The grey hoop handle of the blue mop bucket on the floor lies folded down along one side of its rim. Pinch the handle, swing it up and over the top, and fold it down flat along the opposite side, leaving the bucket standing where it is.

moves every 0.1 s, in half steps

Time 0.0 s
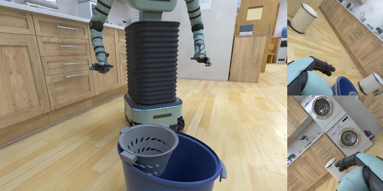C516 R446516448567498426426495433080t513490603i518589604m503589605e420455524 L580514477426507433435472570081t513510603i518411604m503411605e605456575

R500498500 L500498500
R499504502 L499504502
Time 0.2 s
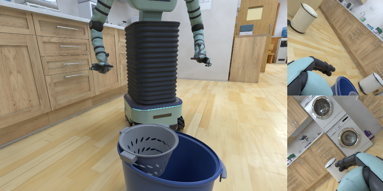C516 R446516448567498426426495433080t513490603i518589604m503589605e420455524 L580514477426507433435472570081t513510603i518411604m503411605e605456574

R499516504e502516501 L499516504e508514497
R499530504502500501500e499532504 L499532504502500501500e517530496
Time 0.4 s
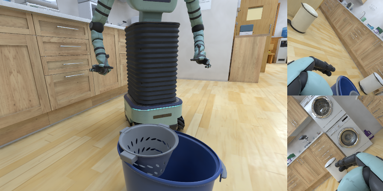C516 R445519449567499426426495433080t513490603i518589604m503589605e421457523 L580517477426507433435472570081t513510603i518411604m503411605e606458574

R500544503e499542502 L500546503e518542494
R500550500500500500500e505548494 L500550500500500500500e513546490
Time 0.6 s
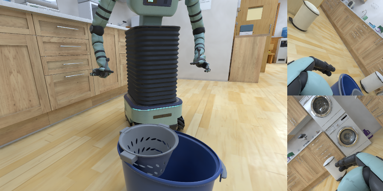C516 R445525449567500426426495433080t513490603i518589604m503589605e421462524 L580523477426507434435471570081t513510603i518411604m503411605e607462573

R499548502e505546494 L499548502e512544492
R499542502500500500500e501542496 L500542503500500500500e512542495
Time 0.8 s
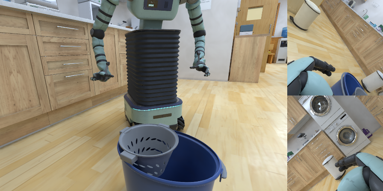C516 R445531449567500426426496433080t513490603i518589604m503589605e421467523 L579529477426508434435471570081t513510603i518411604m503411605e609467572

R500540503e500542497 L499538502e512542495
R500538503e500542497 L500538500e512542495
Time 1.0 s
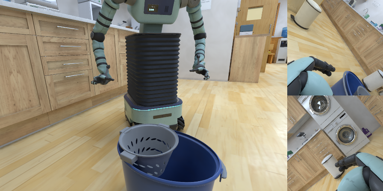C516 R445534449567500426426496433080t513490603i518589604m503589605e421472522 L579532477426508434435471570081t513510603i518411604m503411605e610472572

R500536500e498540496 L500536500e511540496
R498534499e498538496 L500534500e511540496
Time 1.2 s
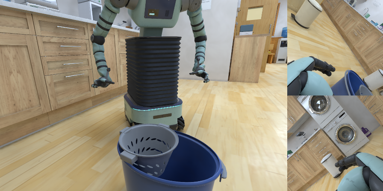C516 R445540449567500426426496433080t513490603i518589604m503589605e421476522 L579538477426508434435471570081t513510603i518411604m503411605e611477571

R498532499498500499500e498538496 L501532498e512538495
R501524498e496534499 L501522498497500500500e515534497
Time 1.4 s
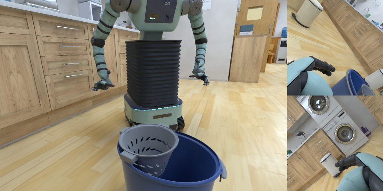C516 R445544449567500426426496433080t513490603i518589604m503589605e421480522 L580542477426508434435471570081t513510603i518411604m503411605e613481571

R503510497497500500500e493522502 L501508498496500499500e516524500
R500498497496500499500 L500498497e510510498
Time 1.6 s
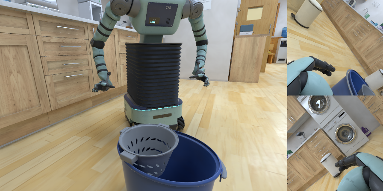C516 R446544448567499426426495433080t513490603i518589604m503589605e420483522 L580542477426507434434472570081t513510603i518411604m503411605e614484571

hold
hold
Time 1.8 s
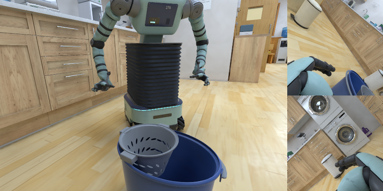C516 R445544448567498426426495433080t513490603i518589604m503589605e420483522 L580542476426507433434472570081t513510603i518411604m503411605e615484571

hold
hold
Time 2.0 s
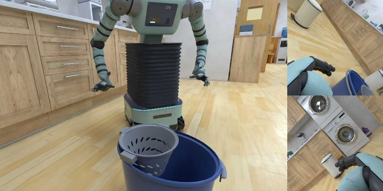C516 R445544448567498426426495433080t513490603i518589604m503589605e420483522 L580542477426507433434472570081t513510603i518411604m503411605e615484571

hold
Ri499500500m500490501
Ri497500500m500464490
